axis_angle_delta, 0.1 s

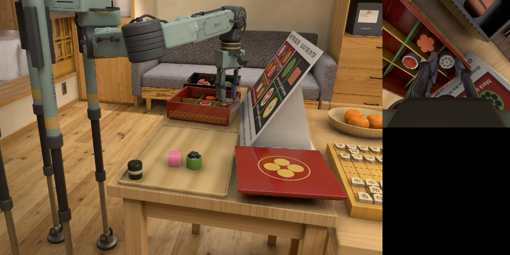R 646 49 816, 0 0 -100, 77 63 0, 37. Base. Camera 751 -1067 1133, -18 91 -37, 98 21 2

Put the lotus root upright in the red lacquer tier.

position: 0.0 0.0 0.5; rotation: 0.80 0.59 0.10 0.1; gripper: 3.8
